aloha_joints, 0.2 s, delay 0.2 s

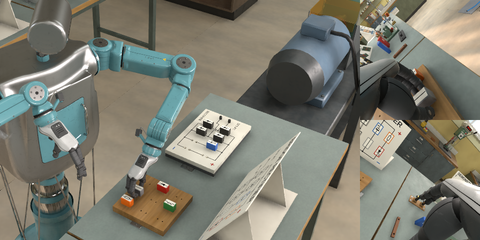R joints 122 53 -82 135 -96 94 -99, 402 -181 304, 0 0 -100, 100 0 0, 96, tips 15 -12 123, 21 106 124, 4 106 125. L joints 89 41 -102 110 88 -40 -15, 424 70 44, 0 0 -100, -17 99 0, 30, tips 15 -25 124, 21 -69 125, 4 -70 125. Torso joints 305. Base. Camera 1324 -829 1297, -50 62 -60, 75 66 5
[1.558, 0.723, -1.786, 1.917, 1.528, -0.691, -0.264, 0.31, 0.015, -0.025, 0.124, 0.021, -0.069, 0.125, 0.004, -0.070, 0.125, 2.137, 0.931, -1.437, 2.350, -1.681, 1.634, -1.735, 1.00, 0.015, -0.012, 0.123, 0.021, 0.106, 0.124, 0.004, 0.106, 0.125, 0.305, 0.000, 0.000, 0.000]

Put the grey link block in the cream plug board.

[1.551, 0.721, -1.789, 1.911, 1.523, -0.684, -0.269, 0.24, 0.015, -0.029, 0.124, 0.021, -0.066, 0.125, 0.004, -0.065, 0.125, 2.136, 0.931, -1.438, 2.350, -1.682, 1.633, -1.734, 1.00, 0.015, -0.012, 0.123, 0.021, 0.106, 0.124, 0.004, 0.106, 0.125, 0.306, 0.000, 0.000, 0.000]
